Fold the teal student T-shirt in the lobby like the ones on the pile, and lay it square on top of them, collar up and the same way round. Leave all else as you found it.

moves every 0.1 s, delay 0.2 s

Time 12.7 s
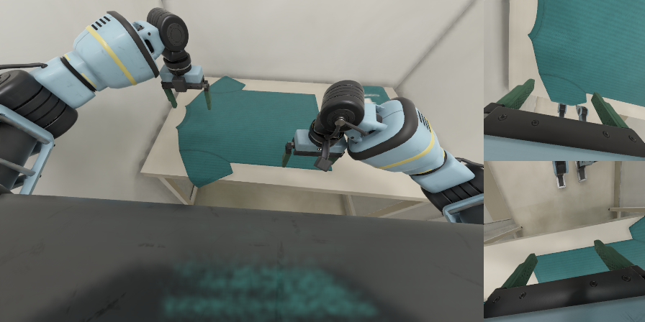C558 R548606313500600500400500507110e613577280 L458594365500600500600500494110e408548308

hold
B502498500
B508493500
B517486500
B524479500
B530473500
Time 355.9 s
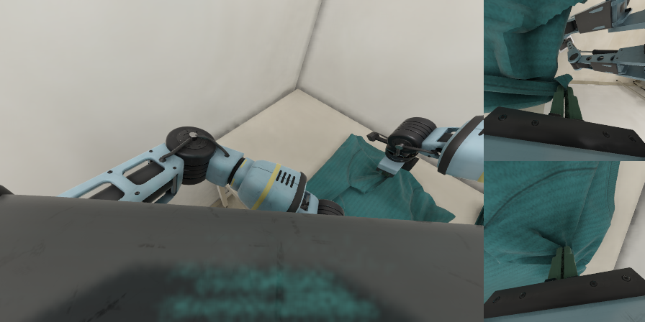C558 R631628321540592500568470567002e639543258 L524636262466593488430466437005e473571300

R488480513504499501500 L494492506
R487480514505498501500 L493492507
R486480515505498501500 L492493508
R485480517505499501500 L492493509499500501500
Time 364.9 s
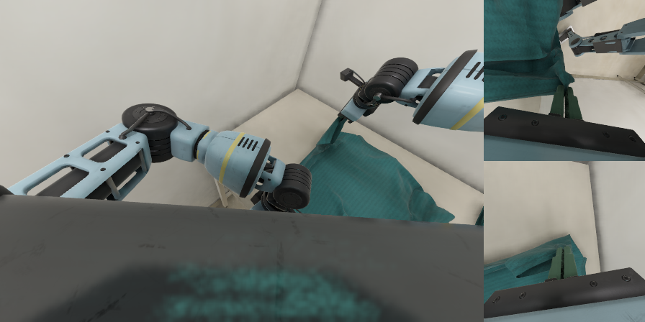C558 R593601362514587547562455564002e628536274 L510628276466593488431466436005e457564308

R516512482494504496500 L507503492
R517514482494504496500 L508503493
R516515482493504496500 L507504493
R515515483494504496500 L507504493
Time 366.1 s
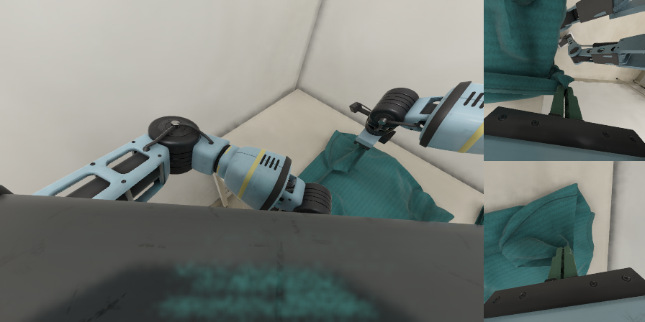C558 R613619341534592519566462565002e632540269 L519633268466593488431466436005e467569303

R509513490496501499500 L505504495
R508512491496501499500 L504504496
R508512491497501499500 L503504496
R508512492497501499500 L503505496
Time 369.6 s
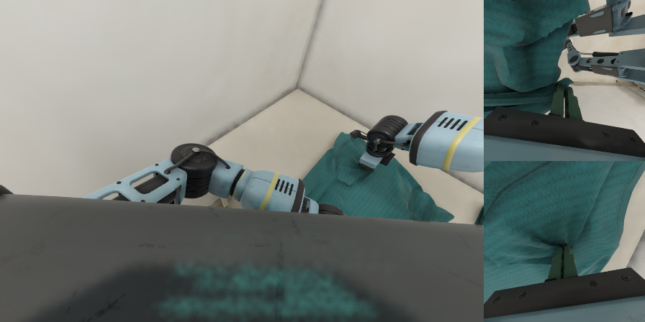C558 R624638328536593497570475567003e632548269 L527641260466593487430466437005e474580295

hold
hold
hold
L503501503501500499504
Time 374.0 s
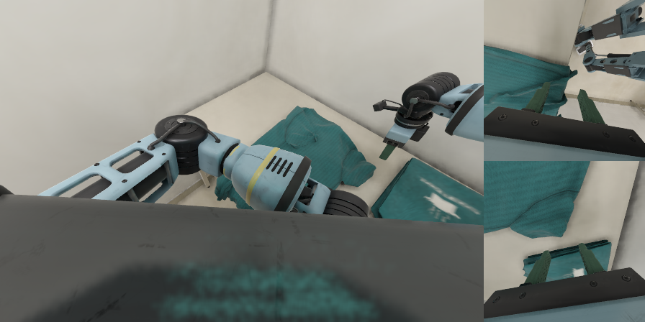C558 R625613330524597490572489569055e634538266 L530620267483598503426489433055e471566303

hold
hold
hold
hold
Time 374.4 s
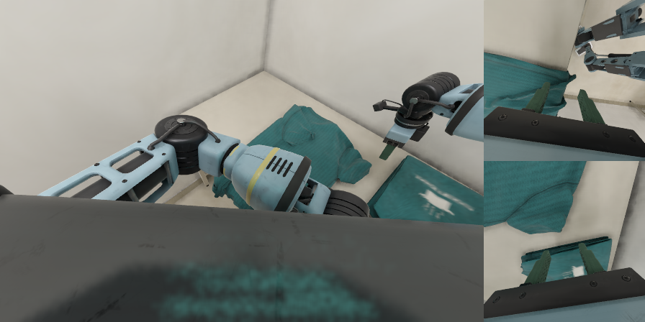C558 R625612330524596490571489569055e635538265 L530620267483599503426490433055e472566302

hold
R500502500 L500500500499504500500
R499505500500500501500 L499500501499507499500
R499506500 L499501501499509499500
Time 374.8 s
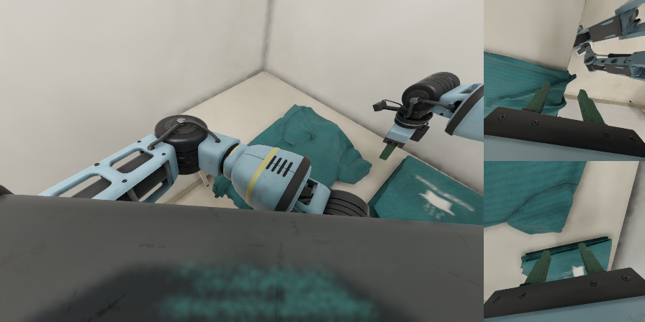C558 R625613330524596490572489569055e634538266 L530620267483599503425489435055e472566302

R500506500501500502500 L500501501498510499500
R500507500 L500501501498511499500
R500508499500500502500 L500501501498513498503
R499509500500500502500 L500502501498514498500
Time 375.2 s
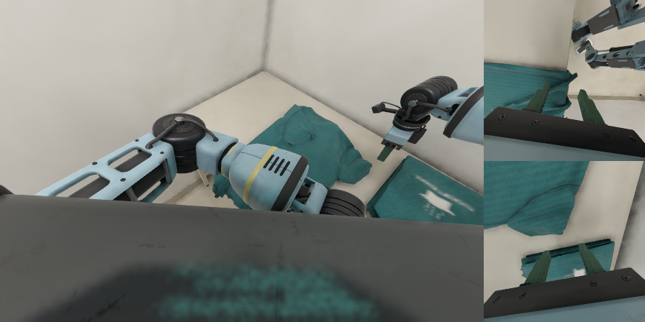C558 R625616330522597491572490569055e635539265 L530621267485599503416489447055e470565303

R499509500501500502500 L500502501498514499497
R499509500 L500502500497515499500
R500510499501500502500 L500503500497516498500
R499510500501500503500 L499504501497517498500
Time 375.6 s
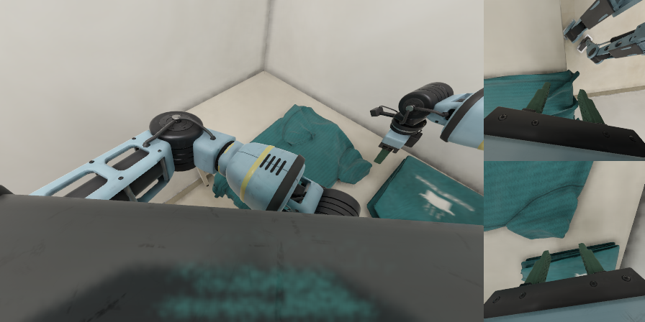C558 R624620330519598491572492569055e635541265 L530622268488599502406490468053e469565304

R499510500 L499504501497517498500
R499511500500499502500 L500505501497518498500
R499511499501499503500 L500506501497518498503
R499510499 L500506501497517498500
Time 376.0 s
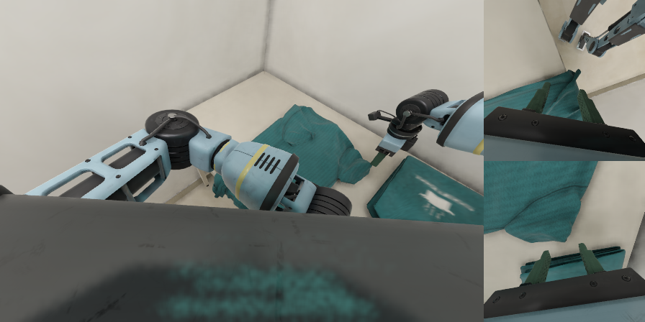C558 R624624330516598492572494569055e635543265 L530623268492600500400492495053e467565305

R498511499501500502500 L500506500497517498497
R498511500500500503500 L500507501497518498500
R499510501501500503500 L500507501497518498500
R499510501501500502500 L499508501498517499500
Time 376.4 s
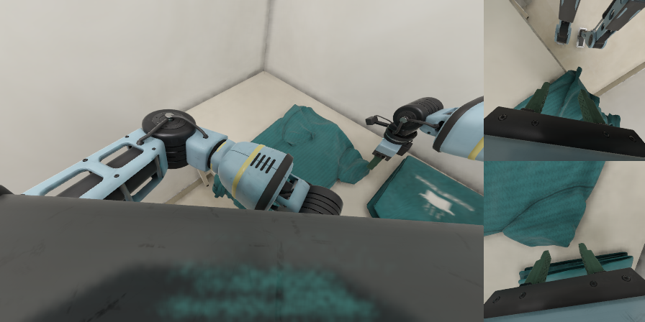C558 R623629330512599493572496569055e635545265 L530626268494600498403495522050e465565305

R500510500501500502500 L499508500498516498500
R500510500500500502500 L500508500497515498500
R499509499500500502500 L500508500497515499500
R498508500501500502500 L500510501498514500503
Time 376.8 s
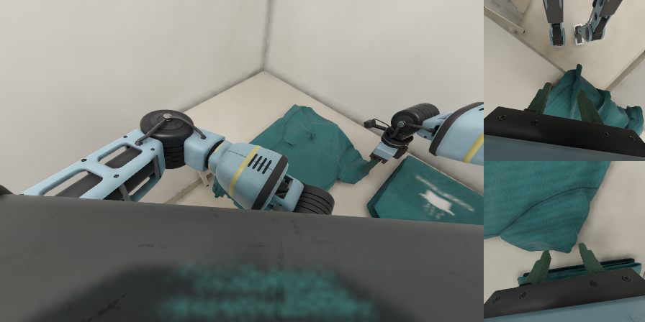C558 R623634330509599494572498569055e635547265 L530630269496600495411499546050e463566306

R499508500 L500513501499513501500
R500508500500500501500 L500514500499512501494
R500507500500500502500 L499515500499510501500
R499506500 L499514501499509500500
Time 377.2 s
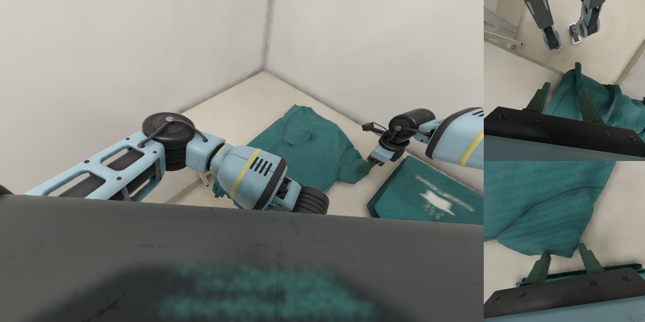C558 R623637330507600495572499569055e634549265 L530635269494600493423499563047e464568305

R499505499501500501500 L500512501499508500500
L500507501500505500500
hold
L500500500500500500500
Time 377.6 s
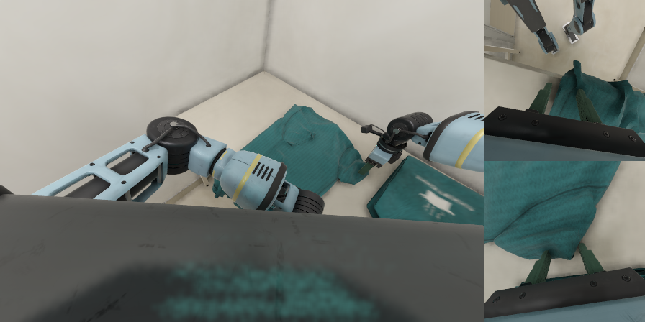C558 R622639329505600495572500569055e635549265 L529640269493599493430500572047e465570304

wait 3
R500503500 L500502500
R500508500 L500505500
R500510500 L499507500
R501507501 L499505500
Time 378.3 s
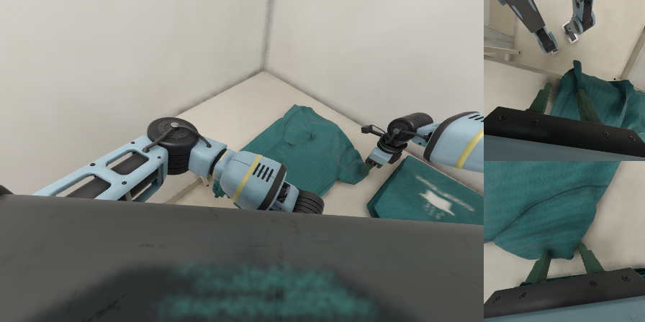C558 R622640330505600495572500569055e634550265 L529641269493599493430500572047e465570304

R501504500 L500503499
R500503499
R500504499500500500490 L499503500499500500494
R500503500499500500490
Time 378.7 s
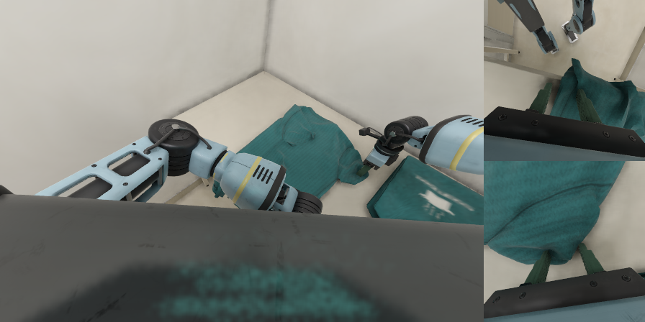C558 R623643330505600496572500569055e634551266 L529642269493600494430499572048e465570304

R500503499499500500490
R501503500500500500503 L501502499
R501503500500500500495 L501502499499500500494
hold
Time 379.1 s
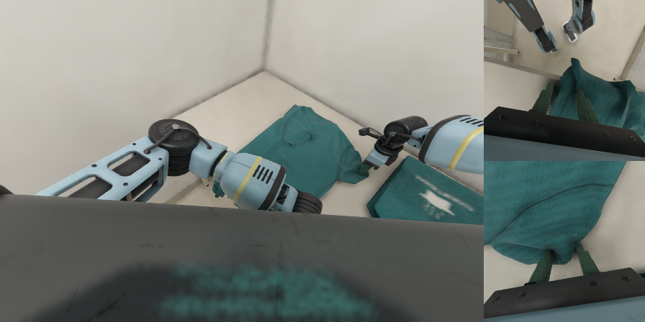C558 R623643330505600495572500569048e634551266 L529642269492600494430499572042e465570304

hold
R500503499
R500503499500500500492 L500502499499500500491
hold
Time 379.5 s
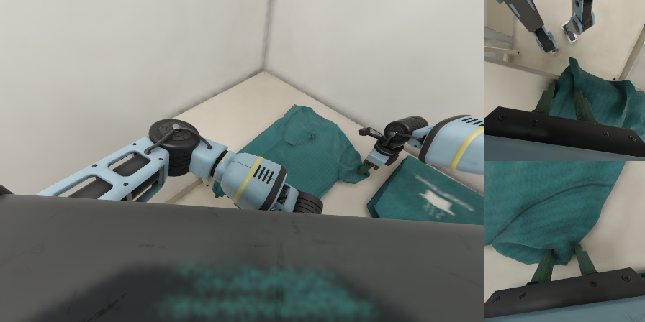C558 R623643330504600495572500569041e634551266 L529642269492599494430499572036e465570304

hold
hold
R501503499500500500493 L501502500499500499495
hold
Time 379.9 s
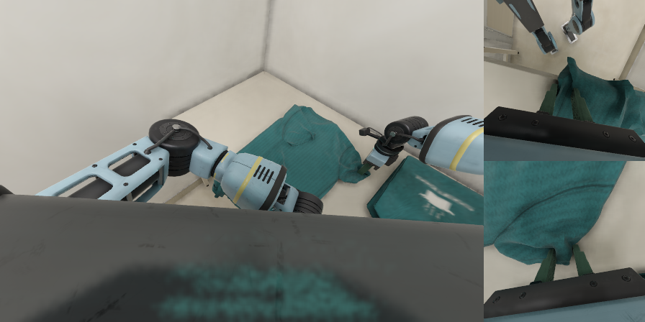C558 R622643330504600496572500569033e634551266 L529642269492599493430499572027e465570304

L500503499
R501503500499500499500 L500503499500500500500
R501503500499500499493 L500502500500500500493
hold
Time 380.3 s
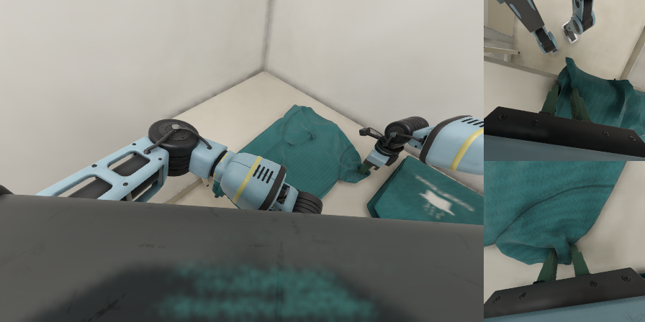C558 R623643330504600496572500569026e634551266 L529642269492599493430499572023e465570304

R501503499
hold
R501503499500500500492 L501503499499500500494
hold
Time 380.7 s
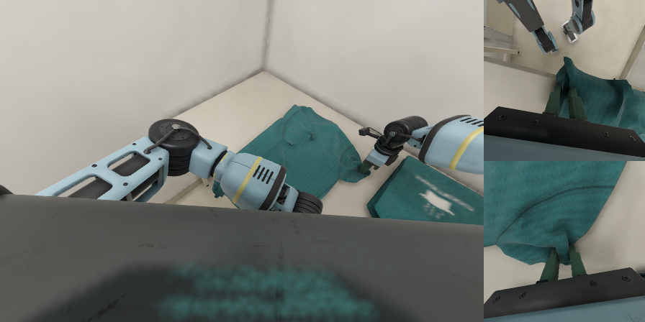C558 R623643330505600495572500569020e634551266 L529642269492600494430499572016e465570304

hold
L500502499
R501503499499500500495 L500502499499500500496
hold
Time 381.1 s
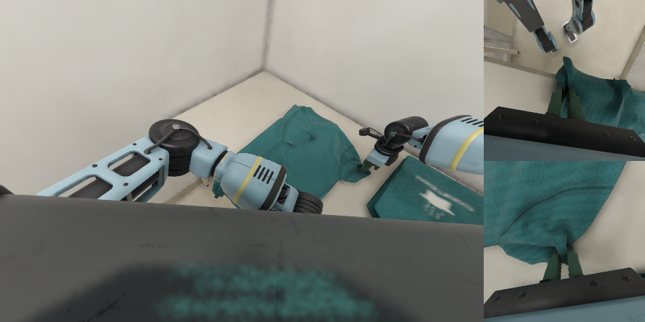C558 R623643330504600496572500569013e634551266 L529642269492599494430499572011e465570304

hold
L501503500500500500503
R501504500 L500503500500500500495
L500502500
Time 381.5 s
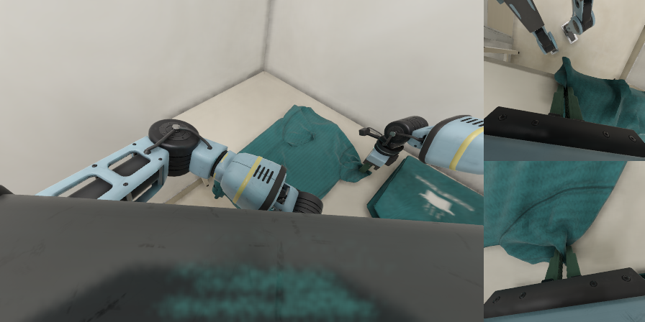C558 R623643330504600495572500569009e634551266 L529642269492599494430499572007e465570304

hold
R501503499
hold
R501503500 L500503500
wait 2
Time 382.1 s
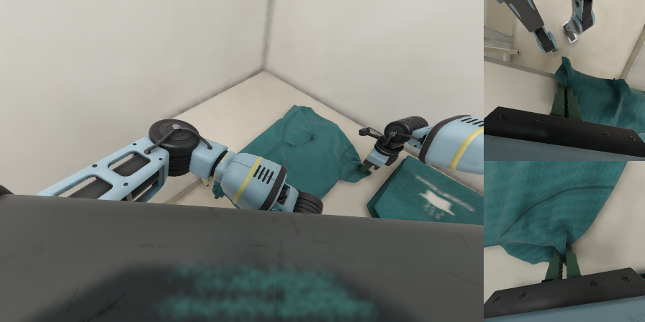C558 R622643330504600495572500569009e634551266 L529642269492599494430499572003e465570304

hold
L500502500
hold
R501504500
hold
R501503499 L500503500
hold
R501503500
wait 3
R501504500
hold
R501503500 L501502500
L501502500499500500500
L500503500
hold
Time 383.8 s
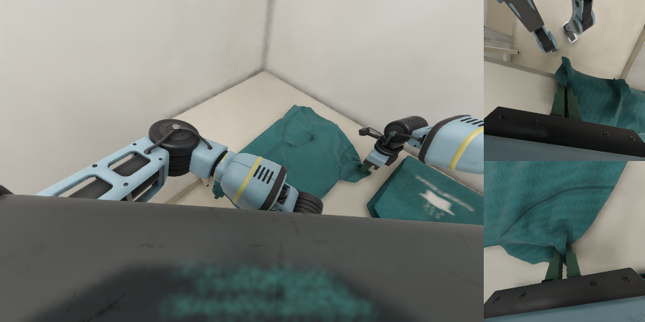C558 R622643330504600495572500569009e634551266 L529642269492599493430499572003e465570304

hold
hold
L500502499
hold
L500503500
hold
hold
hold
hold
hold
hold
hold
hold
L500502500
hold
hold
L500503500
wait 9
L500502500
hold
L500503500
hold
hold
hold
hold
R502500499501500499500 L501502498499500500500
R503496498501500498500 L502501497
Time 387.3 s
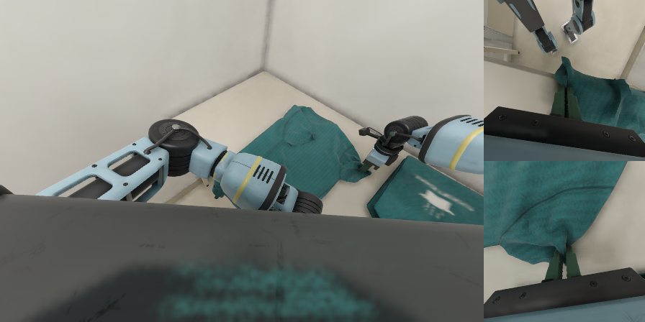C558 R622643330504600495572500569009e634551266 L529642269492599493430499572003e465571304

R504492498501500497500 L503500496498500499500
R503489498502500496500 L503499496497500499500
R502488498502500496500 L502498495
R502487498501500496500 L502497495498500500500
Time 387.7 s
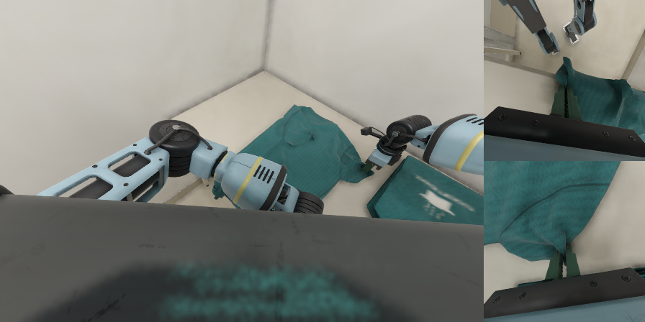C558 R624639329508600497572496569008e635549264 L530641268493599491430502572003e465571303

R502486499501500496500 L503496495497500500500
R502486500502500496500 L503496496497500499500
R501486501503500497500 L502496496498500499500
R500485502505499497500 L501496496
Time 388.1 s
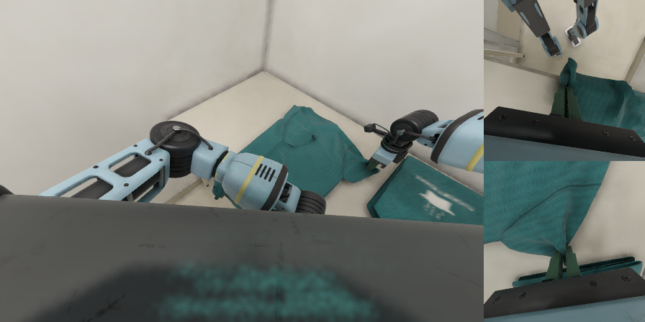C558 R624633328514599500571490569008e637547261 L531640266494599487430505572003e465571303

R499485503505499497500 L501495497499500500500
R498486504505500497500 L501495497
R496487506505500498500 L501495497499500500500
R495488507505500498500 L501495497
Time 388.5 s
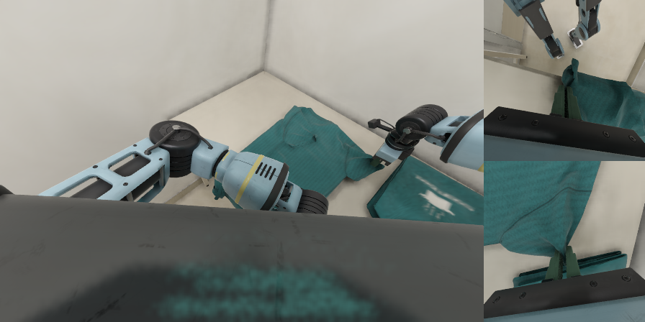C558 R624627330519598507570481569008e638544258 L532638265494599486430506571003e465571303

R496489507505500498500 L500496498499500499500
R496490506504499498500 L500496498
R496492506503499498500 L500496499
R497494505503500498500 L500497498
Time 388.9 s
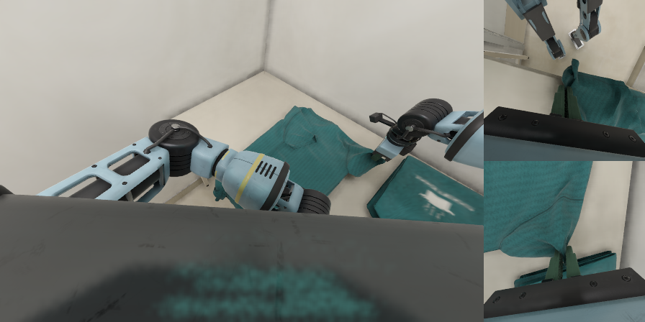C558 R622621333521597514569475568008e639543258 L532636264495599485430507571003e465570303

R498496503
hold
hold
hold
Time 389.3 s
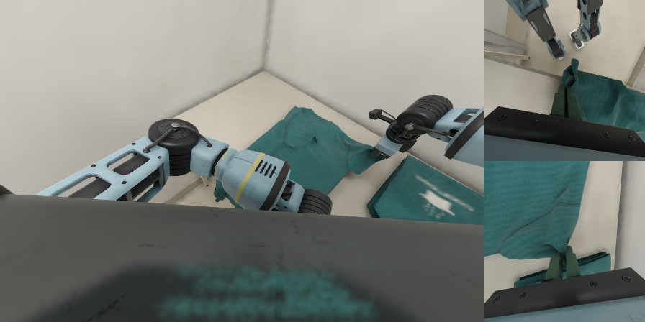C558 R621620334523596517569472567008e639543258 L532635263495599485430507571003e465570303

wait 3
L500500500
R498498502501500500500 L499498502
R494495504503499500500 L498497503500500501500
R492493506504499500500 L497496504
R492492506503499501500 L498496504500500501500
R491492508503499501500 L498496505500500502500
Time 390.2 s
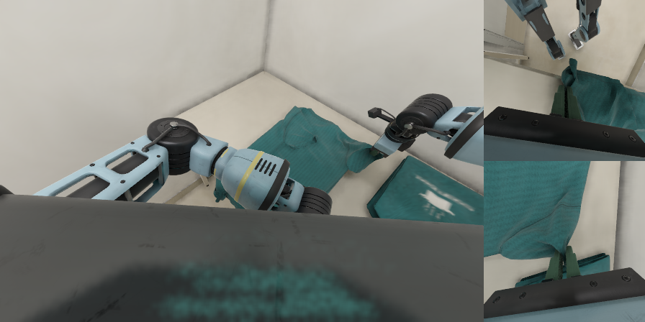C558 R619618335523595520568470567008e639542258 L531634265494599485430506571003e465569304

R490492509504499500500e498495504 L497496505
R489492509505499500500e498494504 L496495505499500502500
R488491509505499500500 L495495506500500502500
R488492510504499501500 L495496506501500502500
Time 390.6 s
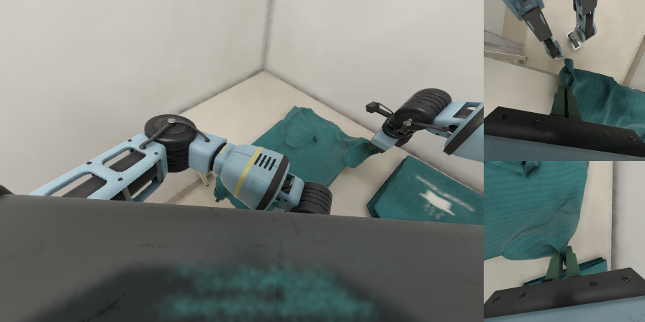C558 R614614339522594526567466566008e638541260 L530632267492598485430505571003e464568305

R487492512504499501500 L495496506501501502500
R486492513505498501500 L494496507501501502500
R485491514505498501500 L493497508501500502500
R485493514505498501500 L493497508502500502500
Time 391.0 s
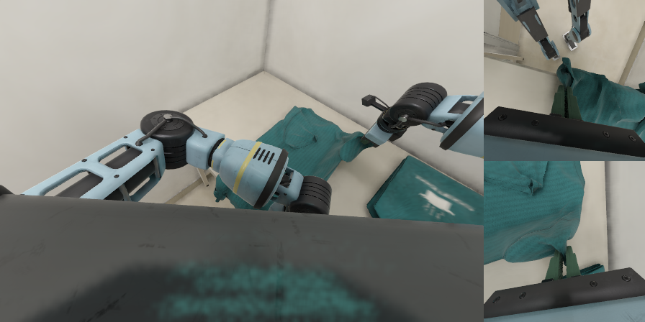C558 R608610344520592533566463565008e636540262 L528630270489598487431502572003e463566306

R485495515505498501500 L493496508502500502500
R485498515505498502500 L492497508502500502500
R485500516504498503500 L492498508502500502500
R485503516503498503500 L492499508502500502500
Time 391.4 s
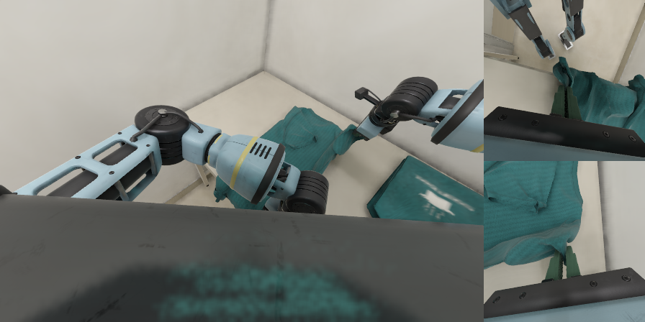C558 R602608351517590540565459564008e634540266 L525628273486598489430498572003e461564307

R485507516503497503500 L492500509502500502500
R485510516503497504500 L491501509503500503500
R485511516503497504500 L491502509503500503500
R486512515503497504500 L492504508502500502500
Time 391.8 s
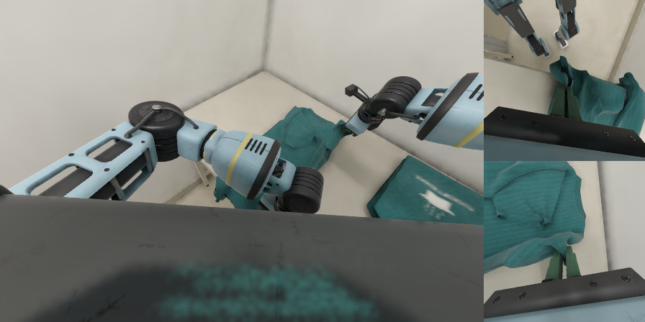C558 R595611358510589545565460565008e631542271 L521628277482598493431493572003e459562308

R486513515502497504500 L492504508502500502500
R487514515502497503500 L492504508503500502500
R487513514503498503500e490505511 L493505508503500502500
R488513513502498504500 L493506507502500502500
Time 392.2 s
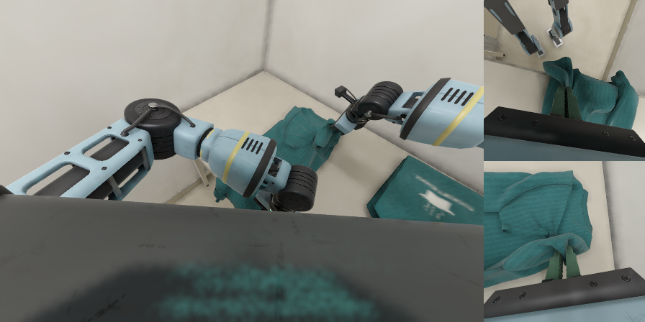C558 R589617365503588548564461566008e627546276 L517630281479598497431488571003e457561309

R489512513502498504500 L493505507502500502500
R489513511501499504500 L494505506502500502500
R490512511501499504500 L494505506501500502500
R491511510501499504500 L494505505501500502500
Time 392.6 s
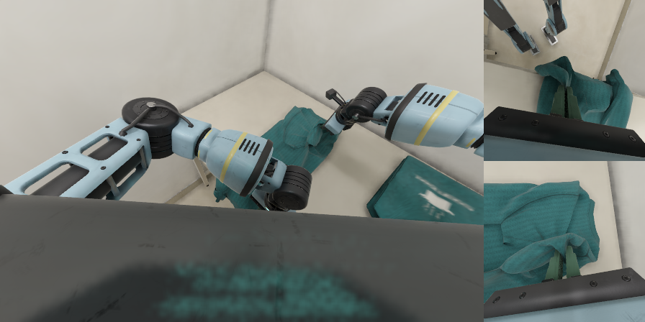C558 R584623370497587550565464567008e623549280 L514632284476597500431484571003e456561309

R492512509500499504500 L495506504502500502500
R492511509501499503500 L496506503
R493511508501499503500 L496505503501500501500
R494510507501499503500 L496505503501500501500
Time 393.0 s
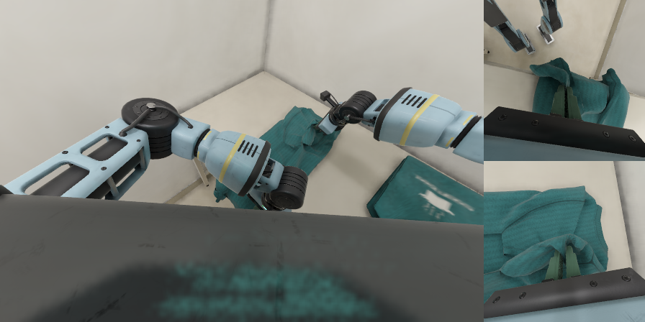C558 R580628374491586550566467568008e619553283 L512635286474597502432481570003e456562309

R495509507501499503500 L497505503501500501500
R495509506500499502500 L497505503501500501500
R496507505500500502500 L497504502501500501500
R498505503 L498502501
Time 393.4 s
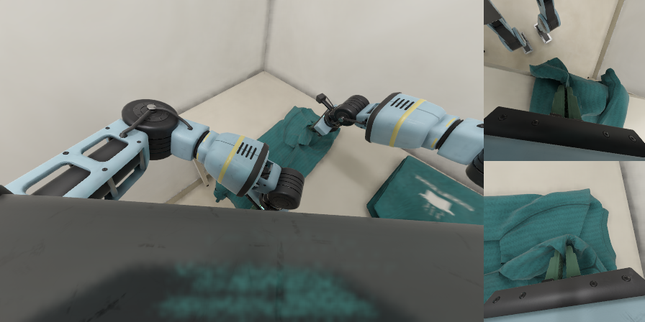C558 R577632377487585551566469569008e616556285 L511637287473596503432478570003e455563309

hold
L500500500
hold
R500500500
R499501501499500500500 L499501501
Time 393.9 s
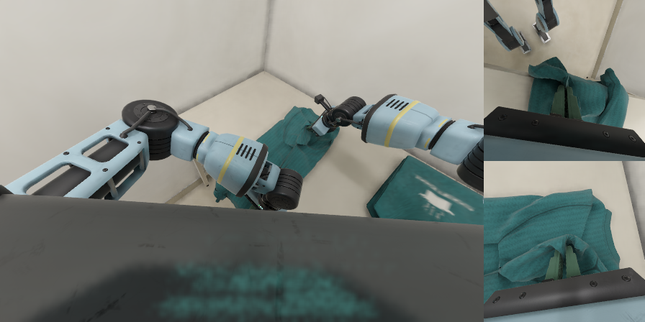C558 R577633378486585551566470569008e615557286 L510638288472596503432478570003e455563309

R499503502497500500500 L497502503499500499500
R499505504496501500500 L496503504
R500506505496501500500 L495503505499500499500
R499505504495501500500 L495504505498500499500
R499505504495501500500 L495504504498500498500
